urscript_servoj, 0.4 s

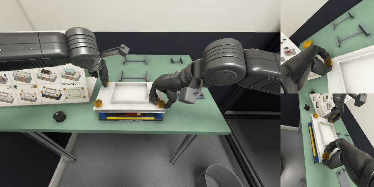R joints 113 47 -86 123 86 -63 30, 442 -69 99, 0 0 -100, 64 77 0, 22, tips 15 28 124, 23 65 125, 6 64 126, -10 40 65, -21 39 59. L joints 128 38 -109 109 72 -79 87, 557 158 98, 0 0 -100, -97 -26 0, 21, tips 15 -29 124, 24 -66 125, 6 -64 125, -10 -40 64, -21 -39 58. Torso joints 162. Base. Head 1 35. Camera 180 1 421, 69 1 -72, 1 -100 0
servoj([1.9669, 0.8184, -1.5009, 2.1489, 1.4932, -1.0998, 0.5244]) # right
rq_move(198) # right
set_thumb([0.015, 0.028, 0.124]) # right
set_index([0.023, 0.065, 0.125]) # right
set_middle([0.006, 0.064, 0.126]) # right
set_ring([-0.010, 0.040, 0.065]) # right
set_little([-0.021, 0.039, 0.059]) # right
servoj([2.2387, 0.6665, -1.8944, 1.8950, 1.2601, -1.3710, 1.5179]) # left
rq_move(200) # left
set_thumb([0.015, -0.029, 0.124]) # left
set_index([0.024, -0.066, 0.125]) # left
set_middle([0.006, -0.064, 0.125]) # left
set_ring([-0.010, -0.040, 0.064]) # left
set_little([-0.021, -0.039, 0.058]) # left
set_torso([0.162])
set_base([0.000, 0.000, 0.0000])
set_head([0.0127, 0.6086])

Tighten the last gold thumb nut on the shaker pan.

servoj([2.0457, 0.7239, -1.5625, 2.2388, 1.2650, -1.3209, 1.1773]) # right
rq_move(244) # right
set_thumb([0.019, 0.058, 0.113]) # right
set_index([0.022, 0.050, 0.121]) # right
set_middle([0.006, 0.050, 0.119]) # right
set_ring([-0.010, 0.040, 0.061]) # right
set_little([-0.020, 0.040, 0.055]) # right
servoj([2.2015, 0.8023, -1.8615, 1.8946, 1.3479, -1.0908, 0.9616]) # left
rq_move(245) # left
set_thumb([0.018, -0.060, 0.111]) # left
set_index([0.022, -0.047, 0.119]) # left
set_middle([0.005, -0.049, 0.118]) # left
set_ring([-0.010, -0.040, 0.059]) # left
set_little([-0.020, -0.040, 0.055]) # left
set_torso([0.163])
set_base([0.000, 0.000, 0.0009])
